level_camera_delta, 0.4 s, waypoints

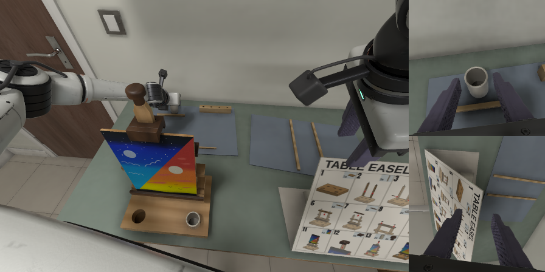R 264 241 180, 42 89 17, 11 -23 97, 49. L -154 513 639, 5 71 70, 100 -1 -7, 54. Base. Head 15 50. Camera 1365, 0 77 64, 100 0 0

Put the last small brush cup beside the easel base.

R500501500500500501500 L501517517500501501510 B500500500
